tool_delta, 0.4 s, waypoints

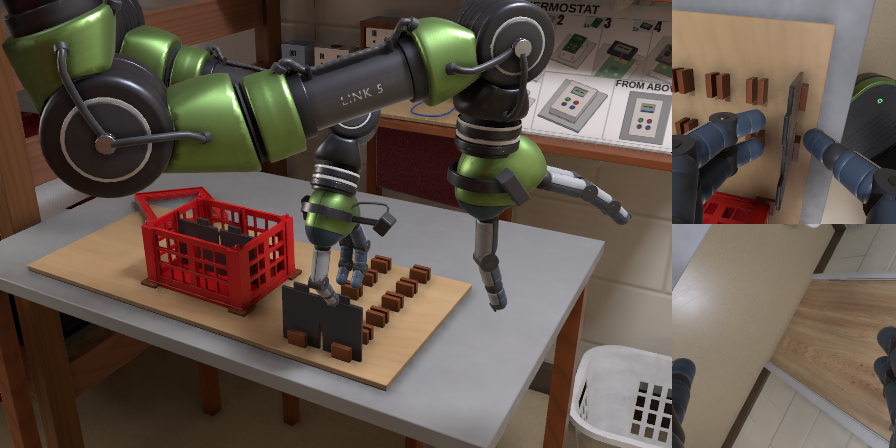R 219 347 687, 59 80 13, 78 -60 17, 126, tips 0 -75 146, 12 74 147, -12 74 147. L 0 501 897, 8 99 14, -50 16 -85, 28, tips 0 23 145, 12 -22 146, -12 -22 147. Base. Camera 626, -1 41 91, 100 1 0

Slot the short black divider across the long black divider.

R500500500i500500500m500500500 L500504528500500500499i500499500m500500500 B500500500
